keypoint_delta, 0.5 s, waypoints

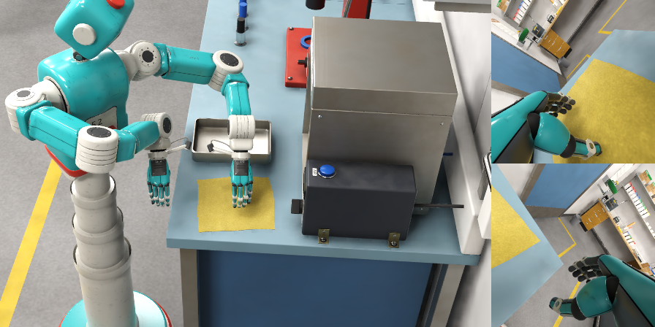R -155 1274 1305, 5 100 -3, 8 -4 -100, 38, tips 10 7 82, 14 55 83, 3 55 83, -8 56 80, -19 57 72. L 5 1308 1346, -5 100 -4, -8 3 100, 54, tips 10 1 82, 13 -63 82, 3 -63 83, -8 -64 80, -19 -64 70. Camera 2215, 2 67 74, 100 -2 0

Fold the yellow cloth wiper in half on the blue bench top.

R500500500499500504500500495t500500500i500500500m500500500r500500500l500500500 L500520500500499505500499496t500500500i500499500m500500500r500500500l500500500
